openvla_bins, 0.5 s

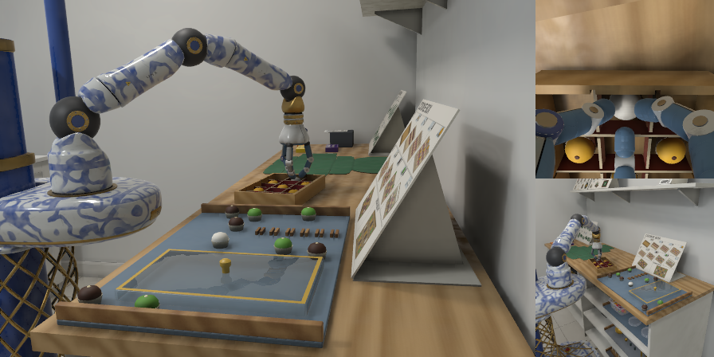R 83 -16 1430, 4 98 19, 61 13 -78, 20, tips 0 -18 147, 16 9 147, -15 9 147. Base. Camera 307, -4 -98 -19

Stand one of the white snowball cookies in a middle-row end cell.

128 128 128 128 128 128 10 128 131 127 124 126 126 133 125 126 128 128 128
